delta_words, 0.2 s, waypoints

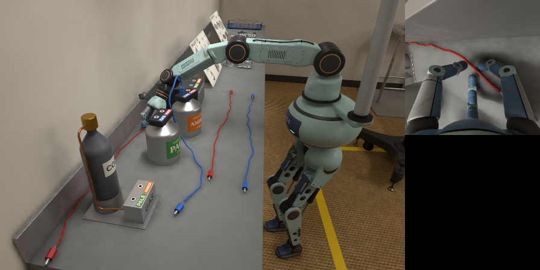R -262 676 1161, -44 76 -48, 52 65 55, 24, tips 0 -20 147, 17 10 146, -18 10 146. Base. Camera 1516, 0 53 85, 100 -1 0

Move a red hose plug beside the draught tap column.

R right 2 up 1 away 2 ccw 1 close 1t500500500i500500500m501500500
